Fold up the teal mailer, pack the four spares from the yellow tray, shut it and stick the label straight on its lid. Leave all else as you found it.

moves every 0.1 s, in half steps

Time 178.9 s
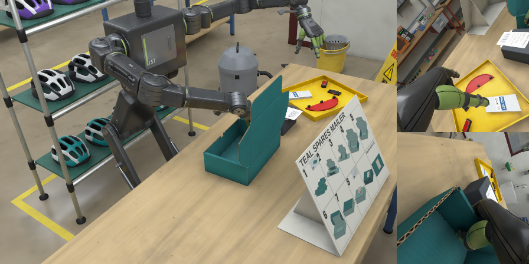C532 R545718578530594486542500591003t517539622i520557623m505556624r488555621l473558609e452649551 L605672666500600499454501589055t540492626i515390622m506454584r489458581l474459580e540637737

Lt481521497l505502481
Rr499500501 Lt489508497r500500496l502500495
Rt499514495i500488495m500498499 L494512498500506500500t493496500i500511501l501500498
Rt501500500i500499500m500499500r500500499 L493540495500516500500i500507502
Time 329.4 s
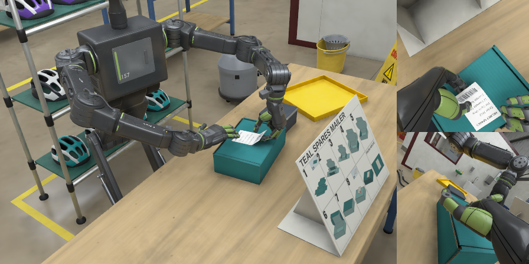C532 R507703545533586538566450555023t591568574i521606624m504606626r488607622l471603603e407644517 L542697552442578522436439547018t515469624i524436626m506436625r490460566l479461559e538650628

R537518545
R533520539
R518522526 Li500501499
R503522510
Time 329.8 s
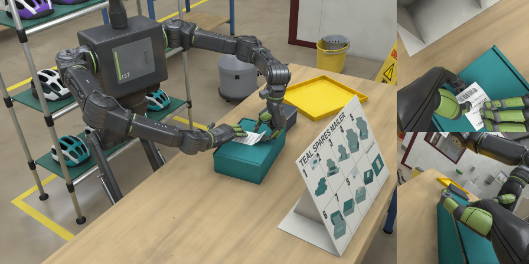C532 R514708551534586538566450555023t591568574i521606624m504606626r488607622l471603603e415648521 L542697552442578522436439547018t515469624i524436626m506436625r490460566l479461559e538650628

R496522501
R494520500
R496514501m501498500
Ri500495502m501495501r500499500
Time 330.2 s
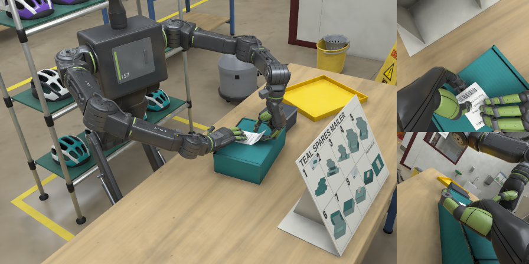C532 R513710551535586538566449555026t591568574i521608623m504610624r488608621l471603603e415651521 L541697552442578522436439547018t515469624i524437625m506436625r490460566l479461559e538650628

R498496499i500493503m501490502r500497500 L498498499
R501482498m501487503r500496501
R508478490i500491503m500486502
R513482481i500497501r500501500
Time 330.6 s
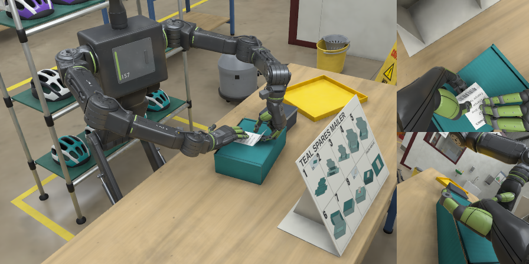C532 R515707550534586538566450555015t591568574i521599626m505597627r488605622l471603603e416649521 L542697552442578522436439547018t515469624i524436625m506436625r490460566l479461559e537650628

R519490475i500504499m499501500
R523496472500502500500i500506498m499508499
R515506482i500506498m500510499
R503514492m500507499
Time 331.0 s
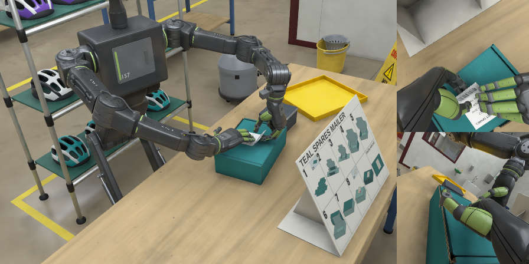C532 R519708545534586538567450555021t591568574i521603625m504604626r488606622l471603603e421651525 L542697552442578522436439547018t515469624i524437625m506436625r490460566l479461559e537650628

R494520498
R494520498m500502499
R496526499
R499530502m499496501
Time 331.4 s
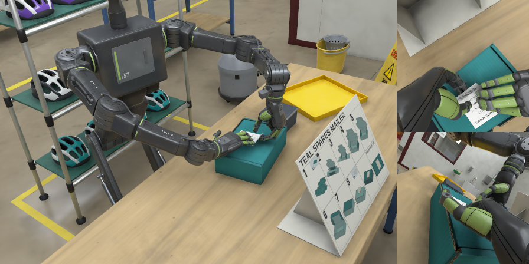C532 R519711544536585539566447554027t591568574i522609623m505611623r488609621l471603603e421654526 L541697552442578522436439547018t515469624i524436625m506436625r490460566l479461559e538650628

R499526502i499497501m499492503r499498501
R499524502i498493502m498488504r499496502
Ri498491503m497488504r499493503
Ri498490503m497487504r498491503
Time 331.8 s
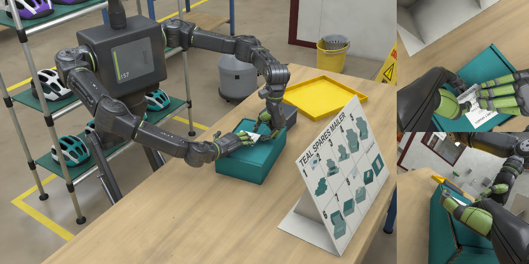C532 R519711544538584540564445554025t591568574i521607624m504610625r487608622l471603603e421656526 L541697552442578522436439547018t515469624i524437625m506436625r490460566l479461559e537650627

Ri498492503m497485503r499490503
Ri498494502m497484502r499491502
Ri499497501m498483502r500492501 L500500500501500503500
Ri500496501m498483502r501495500 L503500497506500513500i499500500
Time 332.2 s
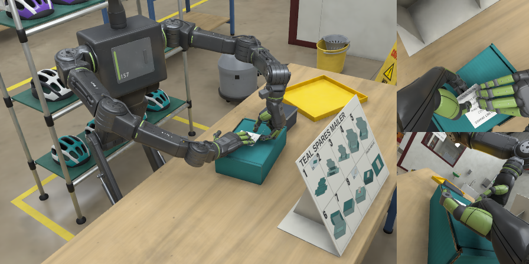C532 R519710544538583540564445554024t591568574i520606624m503608625r487605622l471603603e422656527 L541697552440577523437437546018t515469624i524437625m506436625r490460566l479461559e537650627

Ri501496501m499483502r502496499 L506502496514500522500
Ri502496502r502498499 L509502493515500524500
Ri502496502m499483502r502500500 L510500495511500523500i500501500
Ri501493503m499483502r501502501 L510492495505500515500
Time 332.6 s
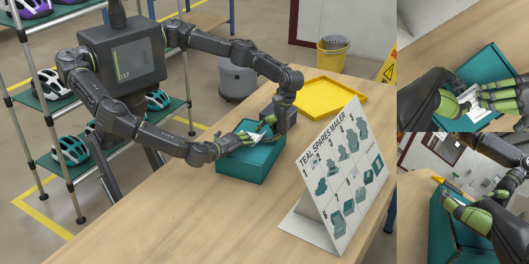C532 R520711544538583540564445554025t591568574i522607624m505609624r489606621l471603603e422656527 L543697551428563530449423539019t515469624i523435626m506436625r490460566l479461559e532649616

Rm498483502r500499502 L510486495
Ri499490503m498483502r499498503 L508486494499500497500
Ri498491503r498498502 L508486496498500495500m500501499
Rm498484502r497498502 L506488496i500505498
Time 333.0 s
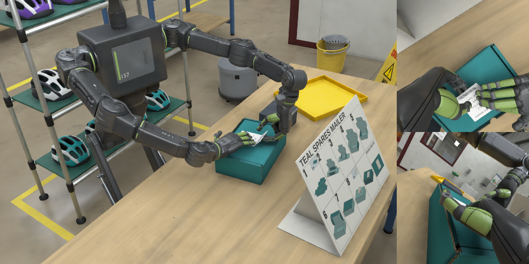C532 R520711544538584540564445553025t591568574i520607624m503609624r487608622l471603603e422656527 L544696550428563530449423540020t515469624i523434626m506435626r490460566l479461559e530648613

Rm499484502r497497501 Lm500502499
Ri500491503m501484502r498498499 Li500506497m501502499
Ri501491503m502485503r499502498
Ri502491503m503485503r501503497 L501492498m500502500
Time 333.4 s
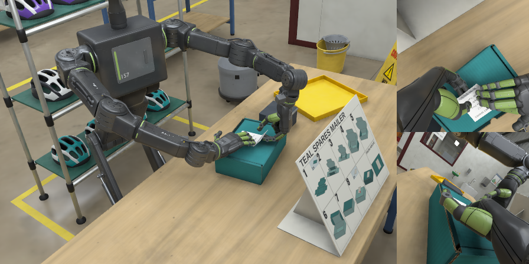C532 R520711544538584540565445553025t591568574i521607624m503609624r486609621l471603603e422656527 L544696550428563530449423540018t515469624i524436625m507437625r490460566l479461559e530647613

Ri503490503m504485503r503501498 L496488501i500505498
Rr503498500 L490484505i500505499m499500500
Ri501488504r501497501 L488482504
Ri499490503m502484502 L490480505
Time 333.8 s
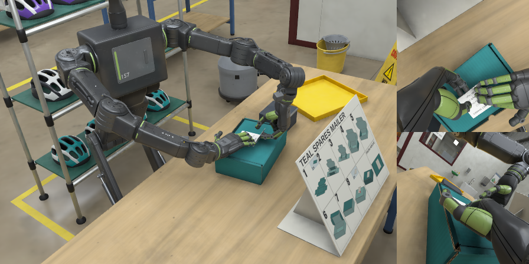C532 R520711544538584540565445553026t591568574i523607624m505610624r488608620l471603603e421656526 L543694551429563530449424540018t515469624i524437625m506437625r490460566l479461559e532647615

Ri498492503m500483502r499498501 L493478502
Ri496491503m499483502r499498502 L497476501
Ri495491503m498483502r498496503 L500476500i499507498
Ri495490503r499495504l499502499 L501476498i498508498m501503499
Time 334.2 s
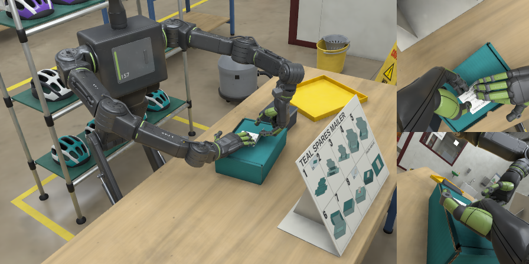C532 R520711544538584540565445553025t591568574i521607624m504610624r487608622l471603603e421656526 L542691552429563530449424540021t515469624i525435626m506433626r490460566l479461559e533646617

Rm499484502r500494503l496502499 L501482496m501505498
Ri498489503r501494502l495502499 Li499501500m501508497
Ri500489504m501485503r503495500l495502499 Li500496501m500504499
Ri502488504m502486503r504500498l495501499 Li501495501m500500501
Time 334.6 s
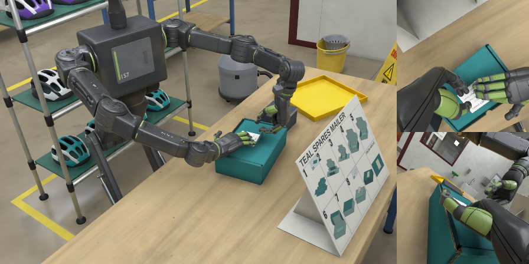C532 R520711544538584540565445553025t591568574i520606624m503609624r487607622l466604602e421656526 L542689551429564529449424540016t515469624i523439625m507438625r490460566l479461559e532645616

Ri503488504m503487503r505502497 L499500502
Ri504487504m503486503r504501497l499501500 Lm500499500
R495518502m503486503r501500499l504499501 L503488510
R497504503i502488504r498499501l507500500 L508468524e513480524
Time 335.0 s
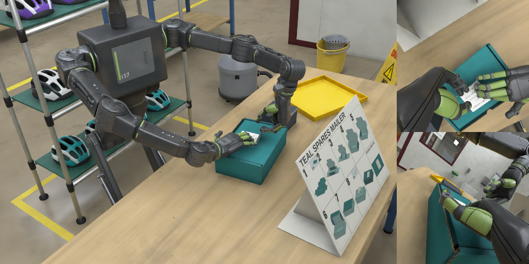C532 R520710544537584540565446553023t591568574i523605625m506608625r491608620l466604603e422656526 L543687552429564530449424540017t515469624i524437625m507437625r490460566l479461559e533645617

R499492504i500489503m500485503r497499502l506500500 L516456544e521478542
R497484503i497494502m498486502r497499502l504501499 L520458562
R497480503494502504500i495502499m496490501r498499501 L522464576
R497480503497508503500i493508497m495500499r498498501l501501500 L524468583
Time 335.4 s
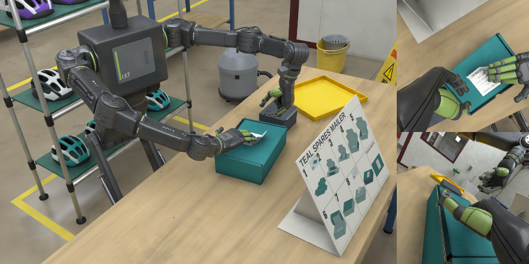C532 R521707544535586537567449554013t591568574i520597627m503595627r488607622l471604602e421651525 L548679567429564529448424540017t515469624i524437625m507437625r490460566l479461559e539642629

R502480505499512502500i497509497m495512497r497498501 L522468586
R510486508500514500500i501509497m500512498l500500501 L519468590
R515494505498514499500i504506499m502508499l498499501 L513476570e512486557
R518498504498514499500i503504499m503502500r500500499l496500501 L505488534
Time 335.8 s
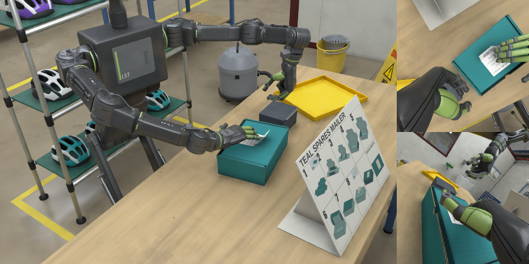C532 R524705545539586533573450547023t591568574i520605624m502607625r486606622l470603603e420649524 L553674583429564529448424540017t515469624i524437625m507437625r490460566l479461559e543640646

R517502500500514500500m502500500r502501499l498500500
R517508495500512500500r503502498l502501499
R515510493500508500500r503503499l504503499
R512512496501504498500r501501500l502505497
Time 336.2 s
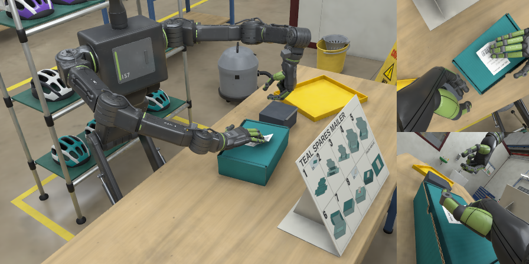C532 R528707544541586530576450541023t591568574i521606624m504606625r490609620l471603603e422650526 L553674583429564529449424540017t515469624i524437625m507437625r490460566l479461559e543640646

R507514498r499500501l499506497
R500518500r496496502l499503499
R496518499r495493503l499500500
R496522501m499497501r494489504l499498501
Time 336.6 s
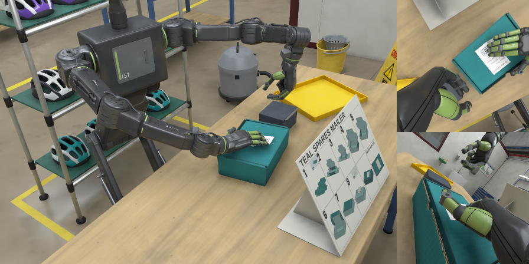C532 R529710544542585531575448540025t591568574i521606624m504610624r488611621l467605602e423654527 L552673583429564529449424540017t515469624i524437625m507437625r490460566l479461559e543640646

R496522501m499493503r495485504l500496503 L498498499
Rm499489504r496482504l503496503
Ri501497501r497483504l506496502
Ri501496502m499487503r499484503l509497501
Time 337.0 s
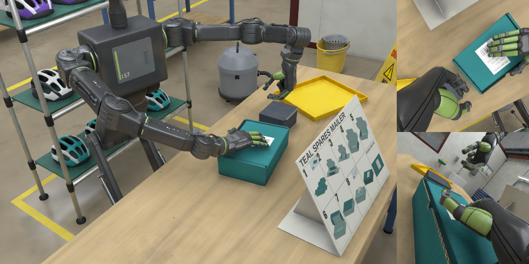C532 R530710544543585531574447541024t591568574i521606624m504608626r486607622l466600604e424655528 L553673583429564529449424540017t515469624i524437625m507437625r490460566l479461559e543640646

Ri501496502m500486502r500485503l511499500
Rm500485501r501487502l510499500
R490520499m499485501r501488502l508500500
Ri499499501m498486501r500489502l506501499
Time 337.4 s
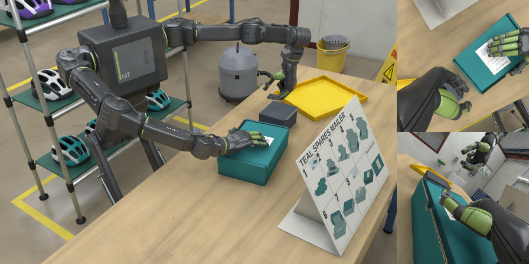C532 R530710544544584531574447540022t591568574i522604625m505606625r489606622l471600605e424655528 L553674583429564529449424540017t515469624i524437625m507437625r490460566l479461559e543640646

Ri498496501m497486501r499491501l505505497
Ri497495501m496486501r497492501l502508495 L494496498
Ri497497501r496493501l499510494
Ri498501500m496486502r496493502l495511493
